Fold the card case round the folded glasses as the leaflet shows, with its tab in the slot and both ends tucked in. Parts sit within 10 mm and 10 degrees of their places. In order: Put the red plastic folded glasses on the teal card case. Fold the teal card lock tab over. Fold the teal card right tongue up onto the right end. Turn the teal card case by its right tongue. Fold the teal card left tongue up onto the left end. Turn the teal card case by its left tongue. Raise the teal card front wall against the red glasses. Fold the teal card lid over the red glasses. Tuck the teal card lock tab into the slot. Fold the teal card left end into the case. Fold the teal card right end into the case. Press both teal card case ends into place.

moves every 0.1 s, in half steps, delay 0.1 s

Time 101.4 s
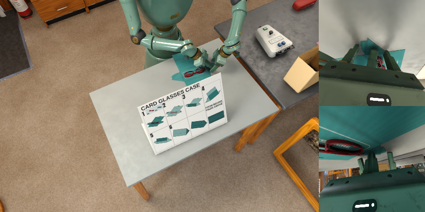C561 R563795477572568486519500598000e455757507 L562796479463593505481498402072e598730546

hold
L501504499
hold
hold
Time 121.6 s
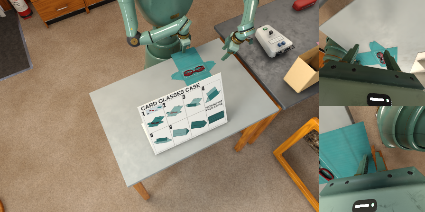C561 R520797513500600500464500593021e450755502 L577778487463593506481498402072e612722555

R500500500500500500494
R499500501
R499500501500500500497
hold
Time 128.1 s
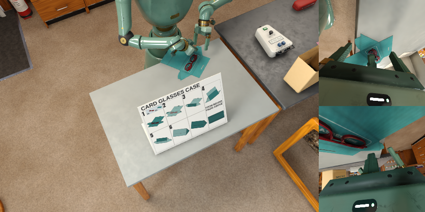C561 R545791509562570537449500586000e441757507 L546790511488584448547458422110e603744592

R519520512
R509516505
R503510500
R500504500
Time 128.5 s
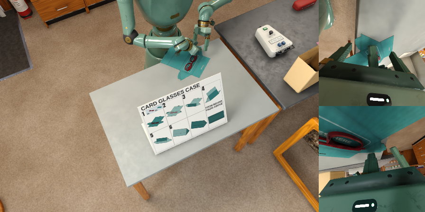C561 R547794511562570536449500586000e444758510 L546790511488584448546458422110e603744592

hold
hold
hold
R499500499 L500502500
R499502499
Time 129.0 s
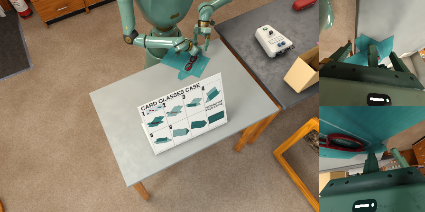C561 R547794511562570536449500586000e444758510 L546790511488584448546458422110e603744592

R500504500 L500504500
R499504501 L501506499
R499506501 L501508499
R499506501 L501506499
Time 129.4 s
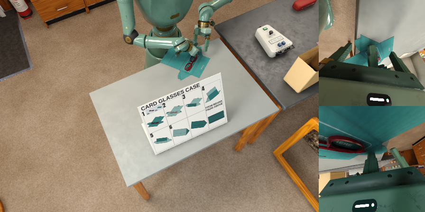C561 R547795511562570536449500586000e443758510 L546791511488584448546458422110e603744592

R499506501 L501504499
R497510500 L503504497
R497512500 L503502497
R497514500499498501500 L503500497
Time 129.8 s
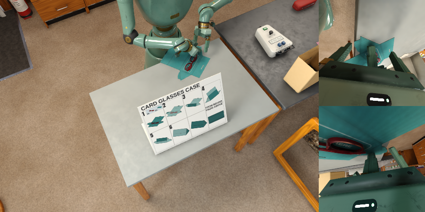C561 R547795511563569536450500586000e443758510 L547792510488584448546458422110e603744592

R497516500 L503500497
L503500497
hold
hold
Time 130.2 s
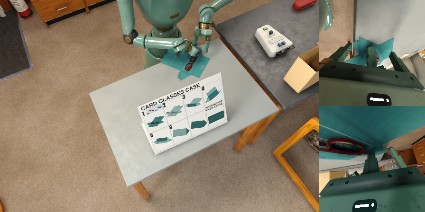C561 R547795511563568537449501586000e443758510 L547792510488584448546458422110e603744591

hold
L500500497
L501500496
L501498496
L501496496
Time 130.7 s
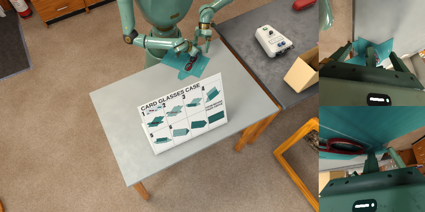C561 R547795511563568537449501586000e443758510 L547792509488584448546458422110e603744591

L501496496
hold
L504496496
hold
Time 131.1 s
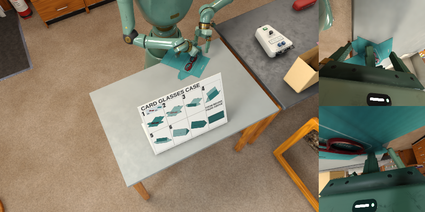C561 R547795511563568537449501586000e443758510 L547792509488585448546459422110e603744590

L504496496
L504494496
L504494496
L504494496
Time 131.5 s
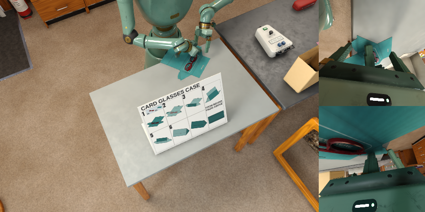C561 R547795511563568537449501586000e443758510 L547791509488585448547459422110e604744590

L504494496
L504494496
L504494496
L504494496
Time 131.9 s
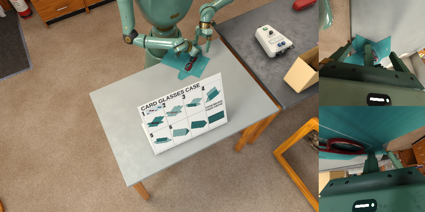C561 R547795511563568537449501586000e443758510 L548790508488584448547458422110e604743590

L504496496
hold
hold
L501500499
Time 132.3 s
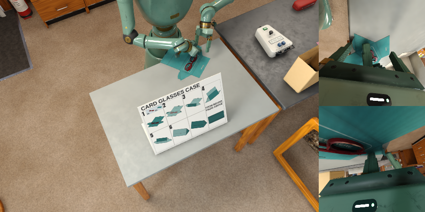C561 R547795511563568537449501586000e443758510 L548789508488584448547458422110e604743590

hold
hold
hold
L500500497
L501500496
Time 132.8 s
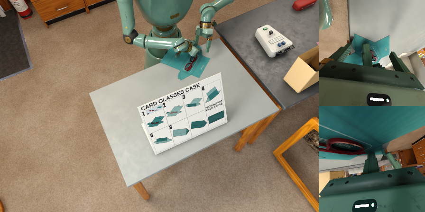C561 R547795511563568537449501586000e443758510 L548789508488584448547458422110e604743589

L503498494
L504498493
L504500493
L505502491
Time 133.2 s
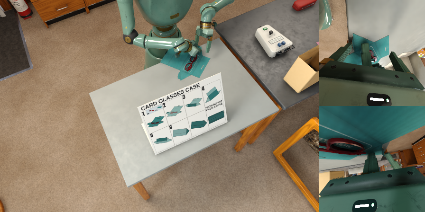C561 R547795511563568537449501586000e443758510 L549789507488584448546458422110e604743589

L504502490
L503502491
L503500494
L503500494
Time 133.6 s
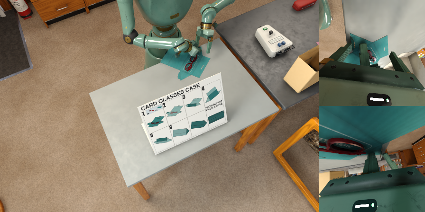C561 R547795511563568537449501586000e443758510 L549789506488585448546459422110e604743588

hold
hold
hold
L501502499
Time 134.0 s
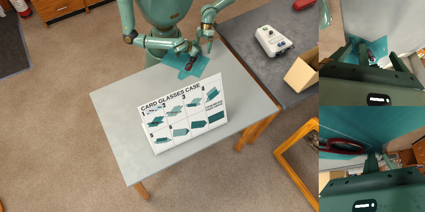C561 R547795511563568537449501586000e443758510 L549789505488584448546458422110e604743588

hold
L503502497
L503504497
L503504497
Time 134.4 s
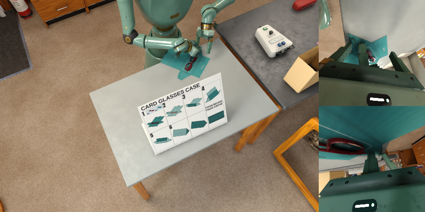C561 R547795511563568537449501586000e443758510 L550789505488584448547458422110e604743588

L503502497
hold
L503500497
hold
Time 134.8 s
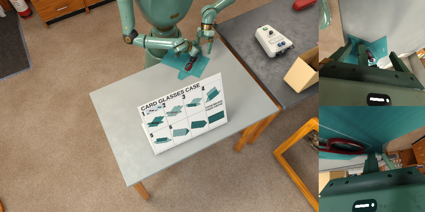C561 R547795511563568537449501586000e443758510 L550790505488584448547458422110e605743587

hold
hold
hold
hold
L500500500
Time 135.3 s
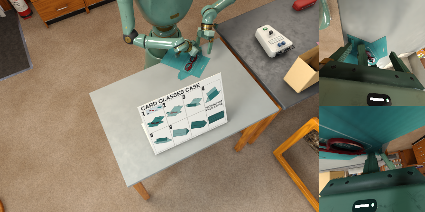C561 R547795511563568537449501586000e443758510 L550790504488584448547458422110e605743587

L499498501
L497494506
L495492509
L493490510
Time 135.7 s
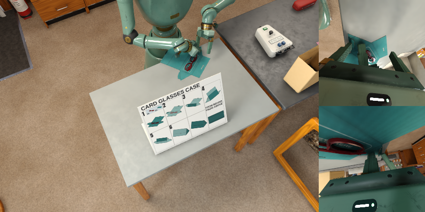C561 R547795511563568537449501586000e443758510 L549788506488584448546458422110e605743588

L493490510
L495492509
L496494504
hold
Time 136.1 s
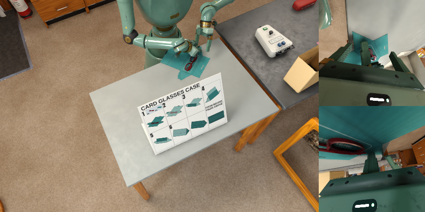C561 R547795511563568537449501586000e443758510 L548787507488584448546458422110e604743589

hold
L500500500
hold
hold
L501504499501500501500
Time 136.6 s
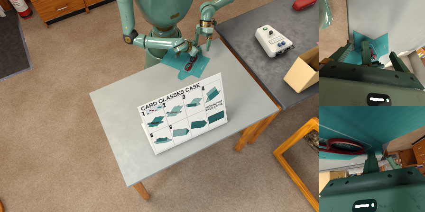C561 R547795511563568537449501586000e443758510 L548786508488584448546458422110e604743589

L501506499504500504500
L501508499510500507500
L503510497513500507500
L504512496513500507500
